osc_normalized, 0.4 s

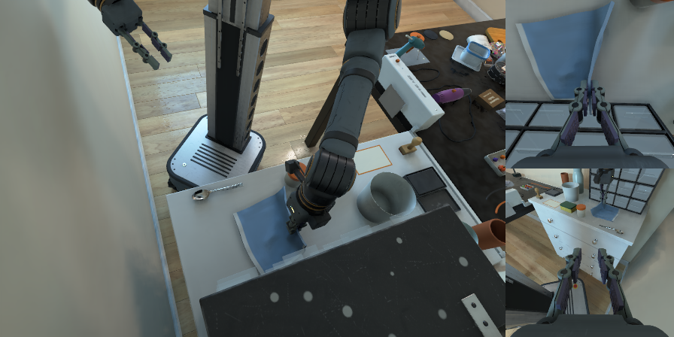R 229 -56 979, 20 88 -42, 97 -22 0, 29. L 421 418 859, 9 5 -100, -73 69 -3, 4. Camera 655 334 1450, -48 -10 -87, -42 90 13

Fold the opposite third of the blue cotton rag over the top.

[0.002, -0.001, 0.000, 0.000, 0.000, 0.000, 0.45, 0.018, -0.022, -0.002, 0.073, 0.082, 0.014, 0.88]
